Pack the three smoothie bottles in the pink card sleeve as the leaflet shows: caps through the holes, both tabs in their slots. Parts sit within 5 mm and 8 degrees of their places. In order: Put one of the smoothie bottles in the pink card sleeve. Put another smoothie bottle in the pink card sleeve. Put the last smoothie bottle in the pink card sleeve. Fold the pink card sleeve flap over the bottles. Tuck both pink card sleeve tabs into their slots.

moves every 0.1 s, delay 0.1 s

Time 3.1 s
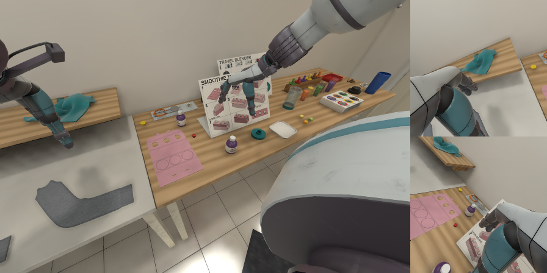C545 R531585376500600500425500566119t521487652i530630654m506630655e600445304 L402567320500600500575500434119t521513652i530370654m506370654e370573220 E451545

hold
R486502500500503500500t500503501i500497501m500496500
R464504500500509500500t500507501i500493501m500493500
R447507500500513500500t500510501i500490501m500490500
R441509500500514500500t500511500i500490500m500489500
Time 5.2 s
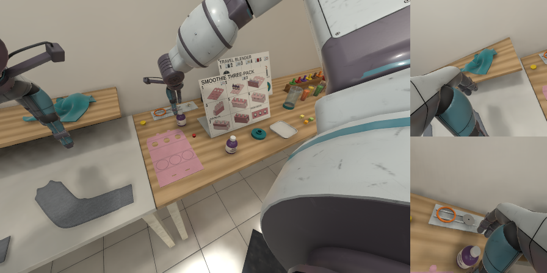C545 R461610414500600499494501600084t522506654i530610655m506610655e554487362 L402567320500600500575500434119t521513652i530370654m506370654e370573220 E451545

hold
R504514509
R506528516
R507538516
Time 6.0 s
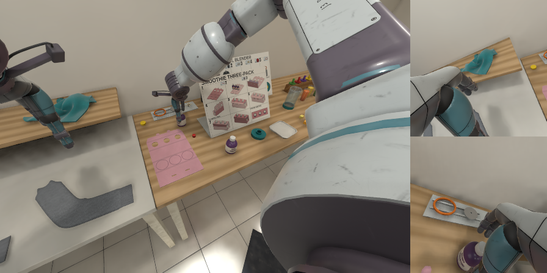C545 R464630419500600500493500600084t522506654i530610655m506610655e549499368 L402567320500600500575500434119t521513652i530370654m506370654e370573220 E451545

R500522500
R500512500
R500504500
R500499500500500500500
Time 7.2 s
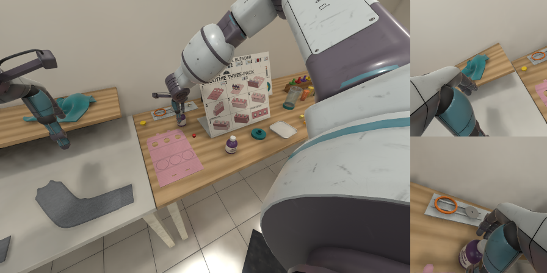C545 R464623417500600500492500600060t522516654i530598655m506597655e552495366 L401568323499600502561502421119t521514652i530370654m506370654e365565212 E451545

R501476460500488499500t500509500i500489500m500494500 L497502506503513500500
R501489452500486499500t500509500i500495500m500501500 L496503507503513500500
R501498448499486499500t500499500m500499500 L496504507502513500500
R500501448499486500500t500503499i500496499m500495499 L496503507502513500500
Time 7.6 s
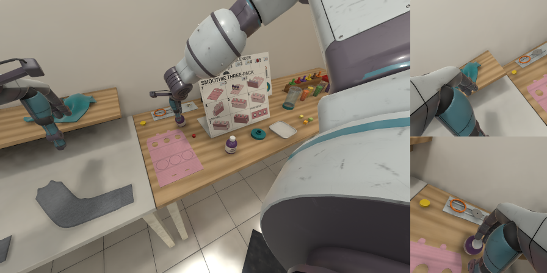C545 R464616399500600501474499597045t522526654i530589655m506593655e560489363 L400569326499600505545505411119t521514652i530370654m506370654e364567208 E451545

R500502448499486500500t500505499i500493499m500492499 L497502507502512500500e501512495
R501501447499486500500t500504500i500498500m500498500 L497502506502512500500e502514496
R500500447499486500500t500501500 L497503507502513500500
R498501447499485500500t500507499i500498500m500498500e503497498 L496502507503513501500
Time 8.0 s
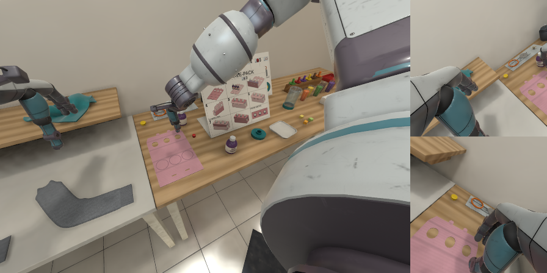C545 R464616377500600501456499590038t522528653i530585654m506588654e565489362 L398570329500600507529507404119t521514652i530370654m506370654e365571206 E451545

R495503447499485500500t499501500i500501500m500499500 L497503506502512501500
R492505448499486500500 L496503506502512500500
R485510454499489500500i500503500 L496503506502513500500
R479515462499493500500e462506507 L497503506502513500500
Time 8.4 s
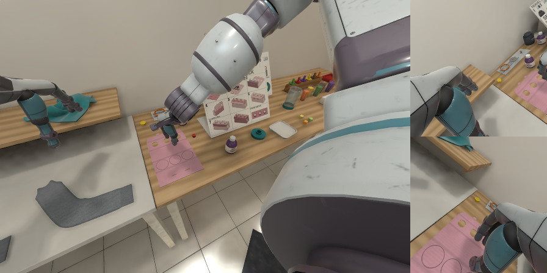C545 R461618356500600501440499580036t521530653i530586654m506586654e561490363 L397571332500599510511510401119t521514652i530370654m506370654e365573205 E451545

R471518471t500499500e455512509 L496503507502512500500
R470519478499499500500e462523512 L495503507502512500500
R480513488e480522510 L496503507502513501500
R492505497 L498502506502512501500
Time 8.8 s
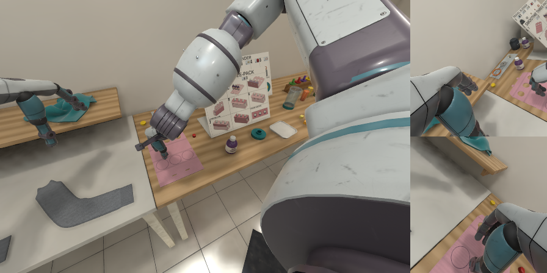C545 R451625347501600500438500578037t521529653i530587654m506586654e546496367 L396572334501599512493512401119t521514652i530370654m506370654e366574205 E451545

R500500500 L500502504502508500500
hold
hold
hold
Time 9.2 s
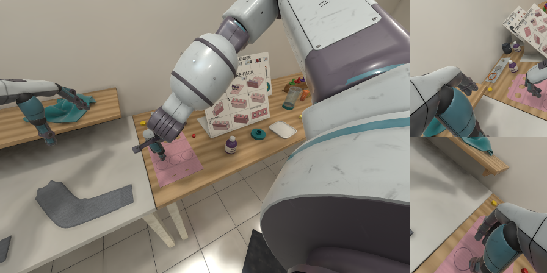C545 R450625347500600500438500578037t521529653i530587654m506586654e546497367 L395573336502599514486514402119t521514652i530370654m506370654e366576205 E451545

hold
hold
R505492519500502500500t500498500i500502500m500502500 L495505480499493500500t500499500i500501500m500502500
R509485539500505500500t500495500i500505500m500506500 L489510459498486499500t500495501i500505501m500505500
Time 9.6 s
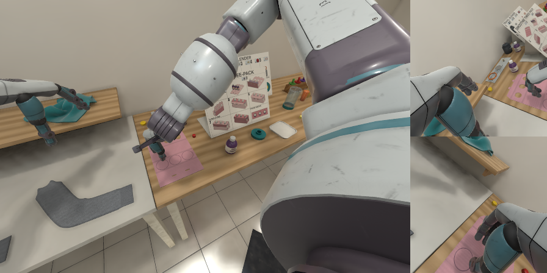C545 R451625349500600500438500579038t521528653i530587654m506587654e548497366 L395574333502599513489514402119t521513652i530371654m506370654e365576202 E451545

R512481550500507500500t500492500i500509500m500509500 L486514447497482499500t500492501i500508501m500509500
R512481550500507500500t500490500i500510500m500511500 L487514448497483499500t500490501i500510501m500510500
R511482552500508500500t500489500i500511500m500511500 L486515449497483499500t500490500i500510500m500511500e496502450
R511483554500508500500t500488500i500511500m500511500e521491493 L485516450497482499500t500490500i500510500m500511500e497500449
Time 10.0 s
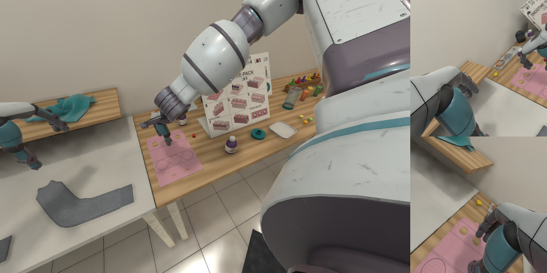C545 R455617370500600499446500584060t521518653i530599654m506599654e561494365 L389579312500599511513511401099t522502653i530383655m506382654e363579182 E451545

R510482554501507499500t500488500i500511500m500511500 L486516449497482499500t500497500i500501500m500501500
R511481553501507499500i500508500m500508500 L487514448497483499500t500490501i500505500m500504500
R511480552501507500500 L487514448496483499500t500497500i500502500
R511481552501507500500 L486515449496483499500t500497500i500501500m500502500
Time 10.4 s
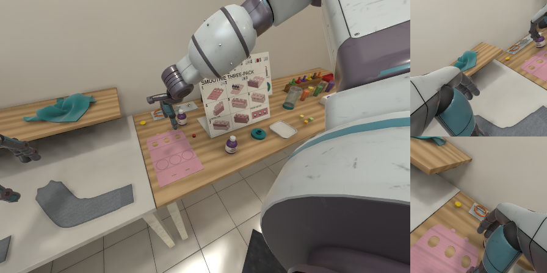C545 R460609391500600499455500589082t521507653i530610655m506610654e569491362 L383585291499600508537507408084t522493654i530389655m506388654e364578161 E451545

R511488552501506500500 L486516450496482499500t500491500i500504500m500504500
R511498553501505499500 L485516451497482499500t499500500i500500499m500501500e508490451
R511509553 L485516452497482499500t500495500i500504500m500503500e510490454
R511515549 L485516451496483499500t500506500i500499500m500499500e511487454
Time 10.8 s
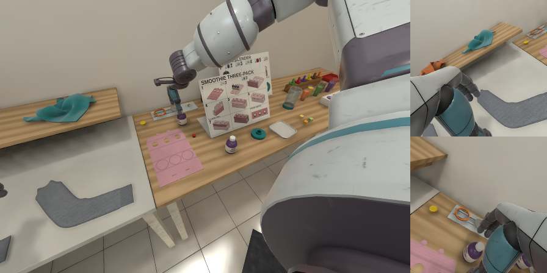C545 R464608413500600500461500592083t521506653i530610654m506610654e569492362 L377591271499600504559504420079t521490654i530391654m506390654e367576141 E451545

R507513531 L485516451496483499500i500499500
R503506512 L486514454497484499500
L491509470498489500500
L497503487
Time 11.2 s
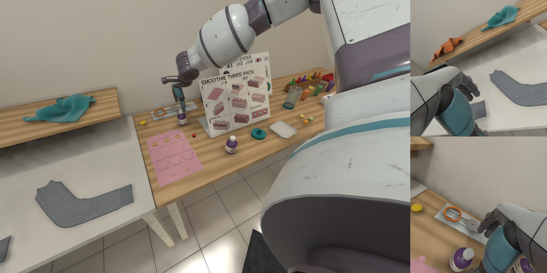C545 R466611421500600500461500592083t521506653i530610654m506610654e569494364 L372597254500600501575500434084t521494654i530390654m506390654e372570124 E451545

hold
hold
hold
hold
